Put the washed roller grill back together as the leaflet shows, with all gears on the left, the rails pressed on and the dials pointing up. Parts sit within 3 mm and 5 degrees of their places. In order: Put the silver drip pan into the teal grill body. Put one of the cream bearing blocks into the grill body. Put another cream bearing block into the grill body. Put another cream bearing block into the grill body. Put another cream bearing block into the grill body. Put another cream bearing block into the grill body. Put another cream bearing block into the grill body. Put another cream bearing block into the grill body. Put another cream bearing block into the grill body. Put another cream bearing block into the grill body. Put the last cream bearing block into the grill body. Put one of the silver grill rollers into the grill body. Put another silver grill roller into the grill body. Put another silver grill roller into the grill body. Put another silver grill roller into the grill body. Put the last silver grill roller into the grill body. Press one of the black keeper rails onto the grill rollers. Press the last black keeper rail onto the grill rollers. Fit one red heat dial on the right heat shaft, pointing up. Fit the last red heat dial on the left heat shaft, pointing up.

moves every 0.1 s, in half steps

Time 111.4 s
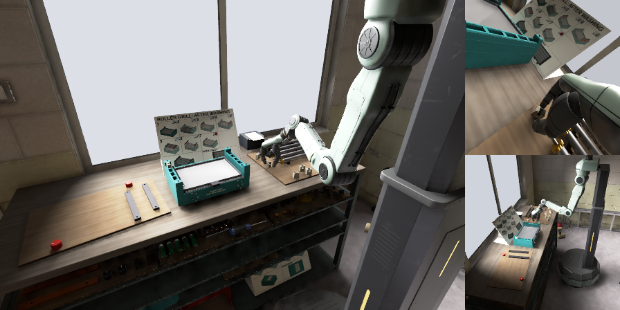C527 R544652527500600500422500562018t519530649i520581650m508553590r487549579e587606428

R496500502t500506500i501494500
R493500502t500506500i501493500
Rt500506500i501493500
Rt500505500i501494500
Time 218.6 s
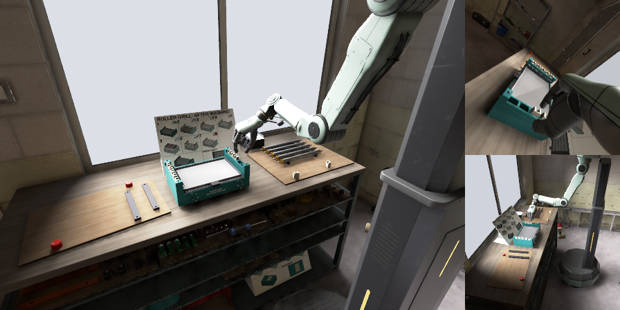C527 R510624506479598500407480470017t519531649i520582650m508552590r487549579e578574441

R596504510499506492500
R593510513499508489500
R592512515500508487500
R592512515500508487500
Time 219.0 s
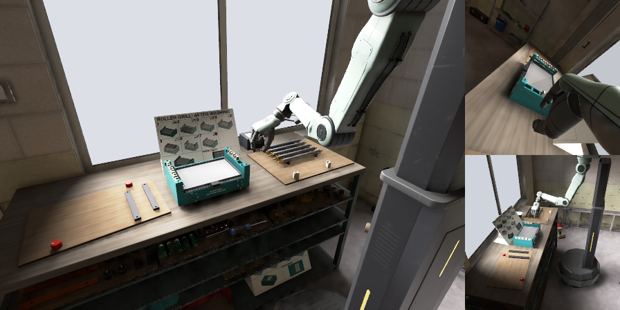C527 R531625509486599500404486476017t519531649i520582650m508552590r487549579e584575438

R593514516500508487500
R596516516500508487500
R598516517500508487500
R596516516499510489500
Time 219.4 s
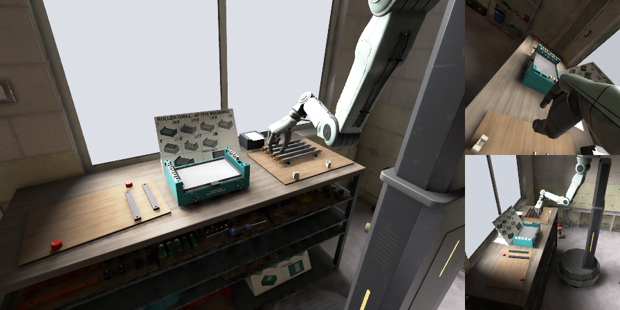C527 R553628513494600501402494482017t519531649i520582650m508552590r487549579e590575439

R593512513499508489500
R592510515499508489500
R593510516500508493500
R596512516500508497500
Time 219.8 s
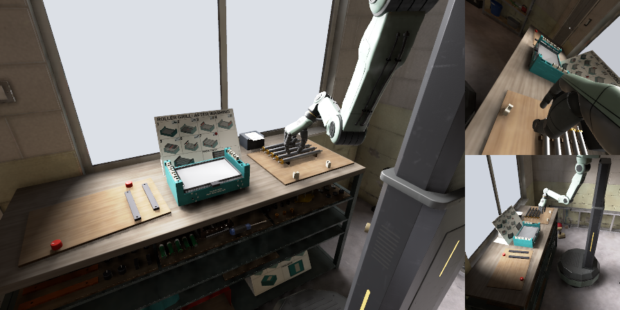C527 R574631516499600501401500489017t519531649i520582650m508552590r487549579e595575441

R595514517500508497500
R595516520500508497500
R595518520500508497500
R595516520501508498500
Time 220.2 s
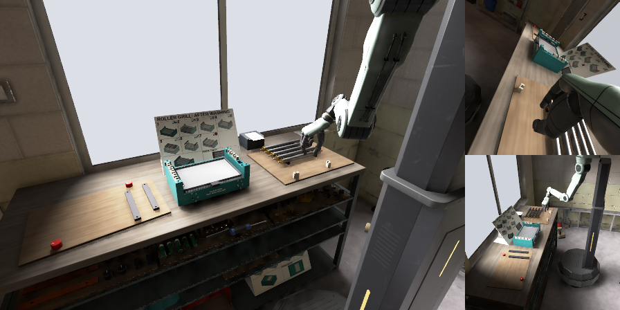C527 R595635521500600500400500495017t519531649i520582650m508552590r487549579e603571446

R594514519501508498500
R591514516500508497500
R576522513500508497500
R556530510
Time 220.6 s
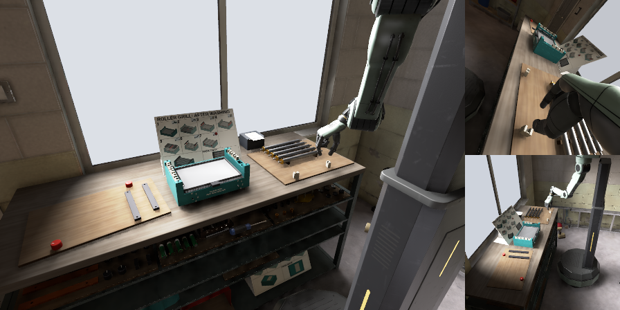C527 R615639525500600500400500502017t519531649i520582650m508552590r487549579e613566453

R534528506501502498500
R518522503
R507514500
hold
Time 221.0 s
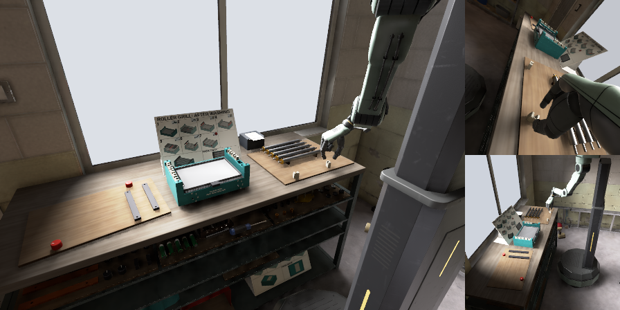C527 R620644526500600500400500503017t519531649i520582650m508552590r487549579e617563456

hold
hold
hold
hold
R499504502
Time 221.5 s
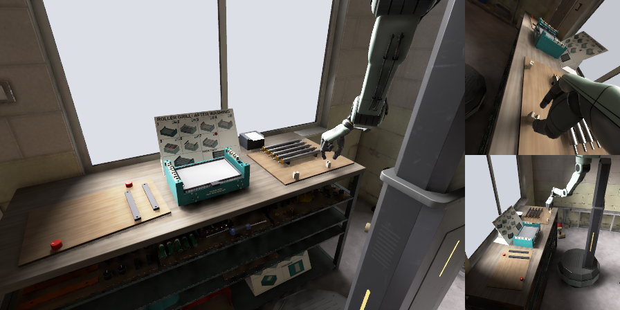C527 R620644526501600500400501503017t519531649i520582650m508552590r487549579e616563456

R499512502
R499518502
R499522502
R499524502
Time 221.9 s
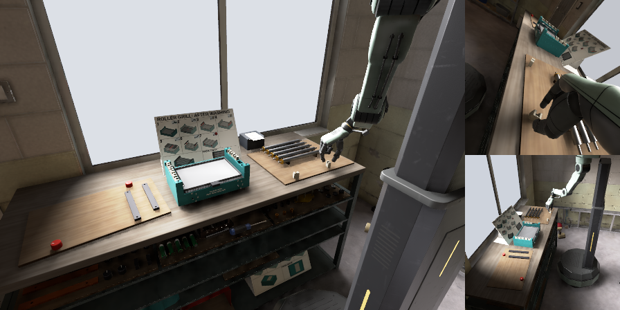C527 R620648526500600500400500503017t519531649i520582650m508552590r487549579e617562458

R500522500
R502516501
R500510500
hold
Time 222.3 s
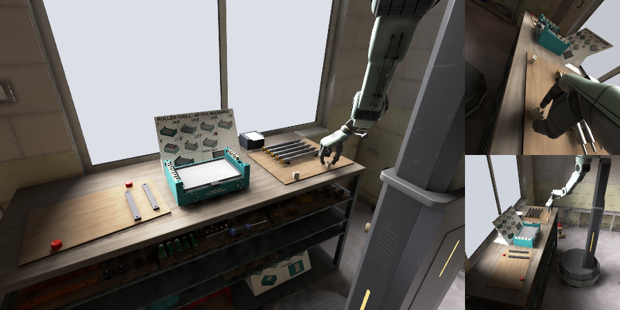C527 R620652526501600500400501503017t519531649i520582650m508552590r487549579e618560460

hold
R500500500
hold
Rt500502500i500499500
Rt500505500i500496500
hold
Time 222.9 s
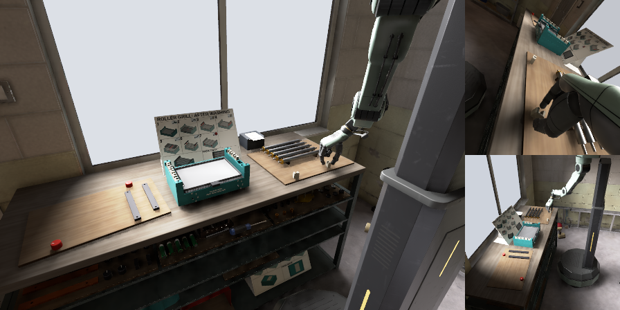C527 R620652526501600500400501503013t519534649i520580650m508552590r487549579e618560460

Rt500504500i500496500
Rt500504500i501496500
Rt500504500i501496500
Rt500504500i501496500
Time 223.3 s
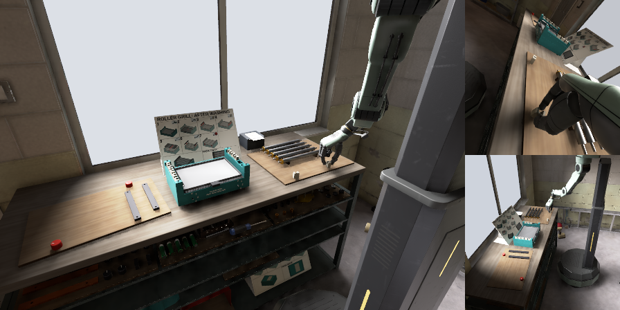C527 R620652526501600500400501503005t520539649i521575650m508552590r487549579e618560460

Rt500504500i500496500
Rt500504500i500496500
Rt500504500i500496500
Rt500502499i500498499
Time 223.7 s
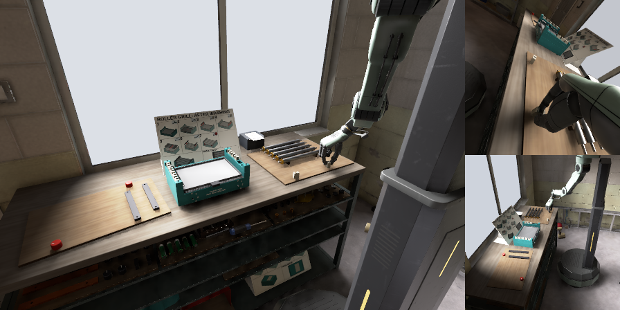C527 R620652526501600501400501503001t520542649i521572651m508552590r487549579e618560460

Rt500505498i501495498m500500497r500500497
Rm500499496r500500496
Rt500506499i501494499m500500496
Rm500500496r500500497
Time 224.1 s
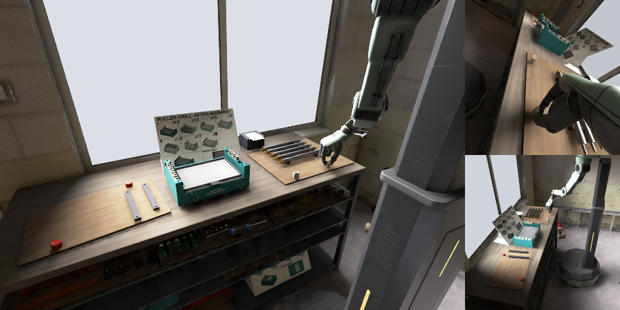C527 R620652526501600500400501503000t520543649i522571650m508552585r487549576e618560460

Rm500500496r500500497
Rm500500496r500500497
Rm500500497r500501497
R498494499
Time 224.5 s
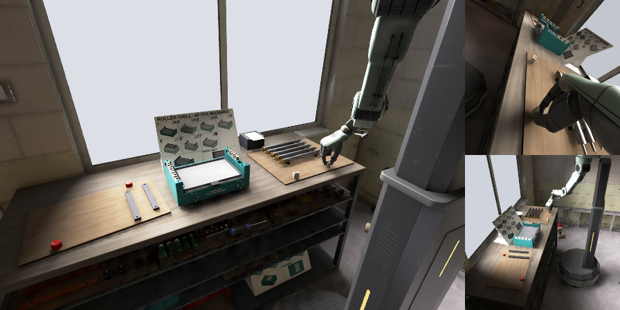C527 R620652526501600500400501503000t520543649i522571650m508552581r487549571e618560460

R498486499m500501498r500501498
R498474499
R497464500
R486452499500498500500
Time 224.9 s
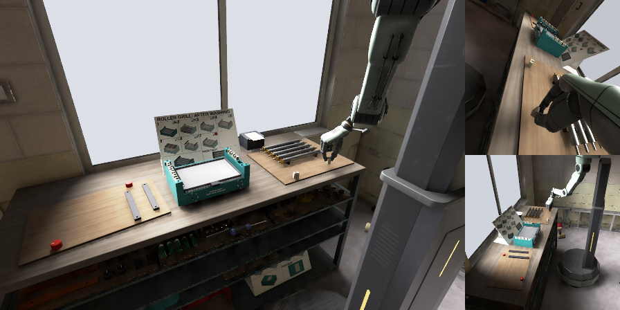C527 R619645526501600501400501503001t520543649i522571650m508553579r487550570e616563457

R471446495500496500500
R443460486500492500500
R414478477499490502500
R401486475497490500500
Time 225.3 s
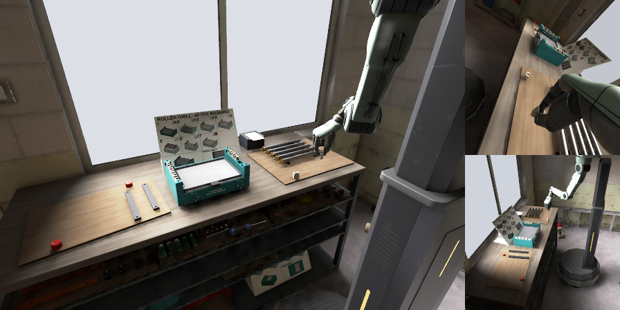C527 R605637522501600501400501497000t520543649i522571650m508553579r487550570e609569450

R401488477499490502500
R406486478499490502500
R409484478499490502500
R407484477499490502500
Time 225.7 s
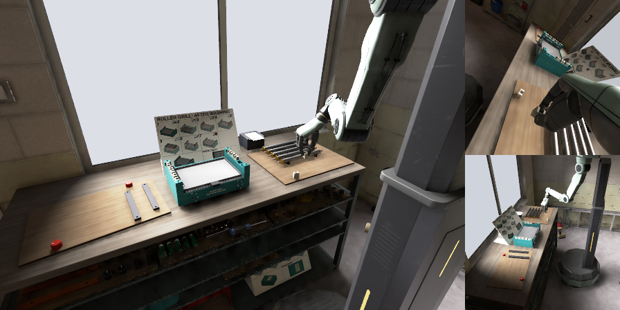C527 R584633517501600500401501489000t520543649i522571650m508553579r487550570e599573443

R404484477500490503500
R404484477500490503500
R406482478499490502500
R410486476499490502500
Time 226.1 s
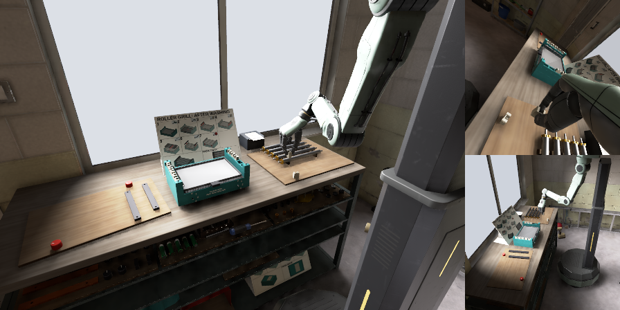C527 R562629512501600500402501481000t520543649i522571650m508553579r487550570e592576438

R413488476500490503500
R416488478500492503500
R415486480499492502500
R413486482499492502500
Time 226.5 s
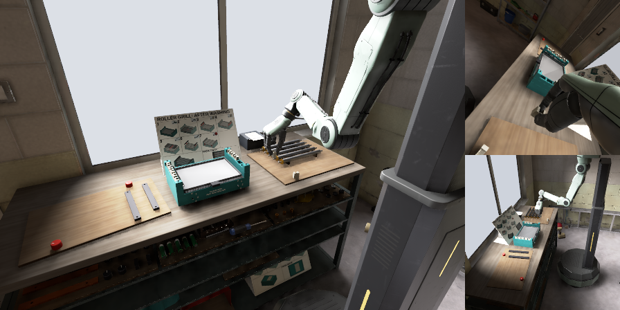C527 R543627506501600500403501474000t520543649i522571650m508553579r487550570e586576436

R413484482500492503500
R415484480500492503500
R416486481500492503500
R419488481500494500500
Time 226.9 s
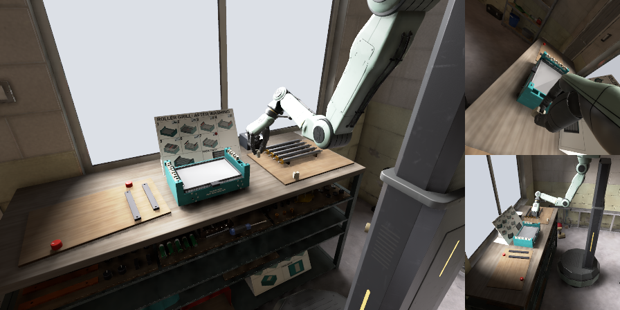C527 R524624502501600500405501468000t520543649i522571650m508553579r487550570e580576437

R422488483500494500500
R433492486500494503500
R447500487500496503500
R460506487499498502500
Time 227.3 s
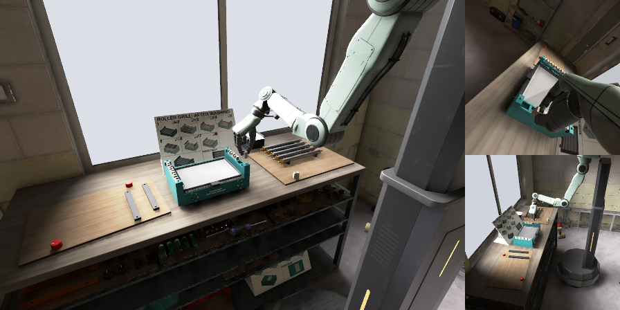C527 R510623498501600500406501465000t520543649i522571650m508553579r487550570e574574438

R467510490499498502500t501504498i500496498
R479514494t501504499i500496499r500500501
R490514500t501503499i501497499m500500501
R497508500502500501500t500503499m500500502r500500502
